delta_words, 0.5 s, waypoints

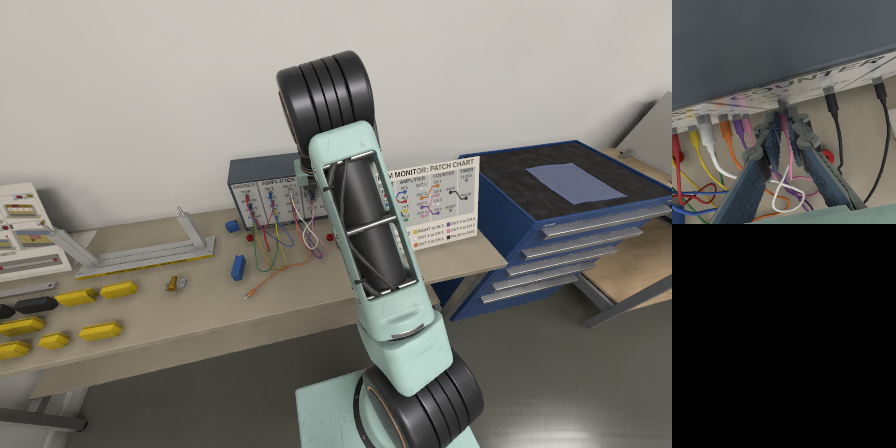R -87 553 675, -8 93 36, 97 0 23, 10. Base. Head -14 46. Camera 707, 0 72 70, 100 0 0

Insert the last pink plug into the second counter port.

R left 3 up 1 away 16 tipaway 0 close 10 B500500500 E500500
